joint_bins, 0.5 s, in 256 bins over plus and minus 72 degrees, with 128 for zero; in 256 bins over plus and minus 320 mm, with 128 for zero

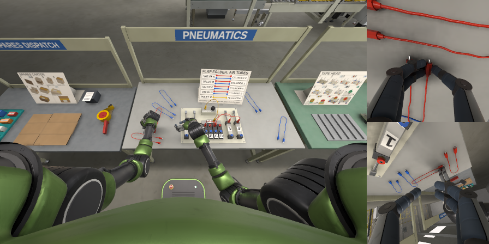R joints -27 -7 109 -19 -54 -91, 513 31 181, 34 63 -69, -79 60 16, 27, tips 0 -22 145, 12 22 146, -12 21 147. L joints -2 14 67 -41 -79 -88, 549 277 17, 0 0 -100, 13 99 0, 10, tips 0 15 146, 12 -12 147, -12 -12 147. Torso joints 798. Base. Head 0 60. Camera 99 0 937, 50 0 -87, 0 -100 0

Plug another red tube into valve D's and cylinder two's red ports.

128 128 128 128 128 128 54 128 128 128 128 128 128 128 128 128 128 125 139 128 123 123 0 128 124 126 128 131 126 128 132 126 128 128 128 128 128 128
